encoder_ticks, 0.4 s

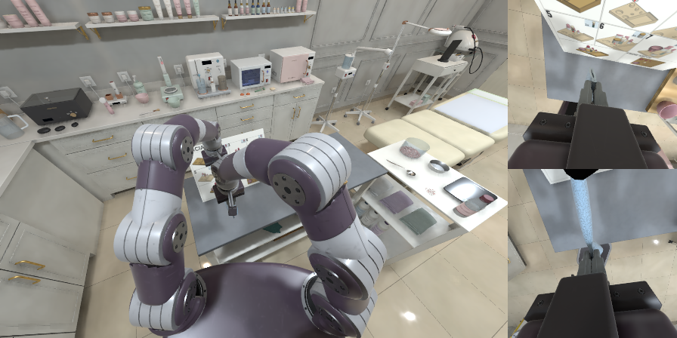R joints -45 20 8 106 -5 38 24, 359 94 236, 13 5 -99, 41 -91 1, 6. L joints -4 29 13 83 -2 51 30, 522 165 231, 6 3 -100, 41 -91 0, 7. Torso joints 788. Base. Head 0 48. Camera 19 6 803, 67 0 -74, 0 -100 0
1539,2281,2141,3255,1993,2479,2323,6,1998,2379,2201,2991,2020,2633,2390,7,788,0,0,2048,2049,2595

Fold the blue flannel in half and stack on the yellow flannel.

1543,2279,2141,3257,1994,2477,2318,5,1995,2381,2201,2989,2018,2634,2394,6,788,25,-53,2048,2049,2595
